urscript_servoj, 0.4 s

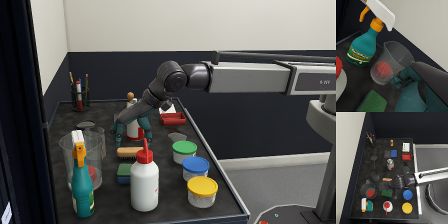R joints -14 96 268 -15 -62 25, 885 176 126, 0 0 -100, 99 -15 0, 69, tips 15 6 122, 21 89 123, 4 90 123, -13 91 120, -28 90 104. Torso joints 580. Camera 935 990 565, -17 -91 -38, -98 18 3
servoj([-0.2405, 1.6733, 0.268, -0.2630, -1.0786, 0.4428])
rq_move(66)
set_thumb([0.015, 0.006, 0.122])
set_index([0.021, 0.089, 0.123])
set_middle([0.004, 0.090, 0.123])
set_ring([-0.013, 0.091, 0.120])
set_little([-0.028, 0.090, 0.104])
set_torso([0.580])

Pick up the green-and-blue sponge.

servoj([-0.2397, 1.6425, 0.265, -0.2669, -1.0492, 0.4500])
rq_move(46)
set_thumb([0.015, 0.001, 0.122])
set_index([0.021, 0.094, 0.122])
set_middle([0.004, 0.095, 0.123])
set_ring([-0.013, 0.096, 0.120])
set_little([-0.028, 0.094, 0.102])
